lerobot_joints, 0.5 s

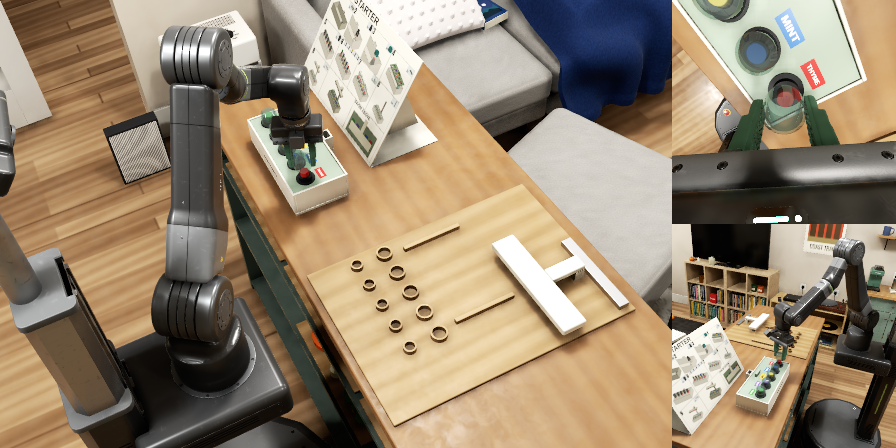R joints -53 44 84 0 53 -11, 423 374 130, -1 0 -100, 90 -44 -1, 39. Torso joints 506. Base. Camera 7 -916 1432, 23 62 -75, 90 -43 -8
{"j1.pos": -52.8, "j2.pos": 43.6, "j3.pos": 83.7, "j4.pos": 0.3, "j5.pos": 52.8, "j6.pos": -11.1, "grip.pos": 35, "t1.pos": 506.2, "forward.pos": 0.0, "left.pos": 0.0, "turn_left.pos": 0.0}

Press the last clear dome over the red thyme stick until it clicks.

{"j1.pos": -52.6, "j2.pos": 44.2, "j3.pos": 84.2, "j4.pos": 0.3, "j5.pos": 51.7, "j6.pos": -11.3, "grip.pos": 1, "t1.pos": 506.2, "forward.pos": 0.2, "left.pos": -0.2, "turn_left.pos": 0.0}
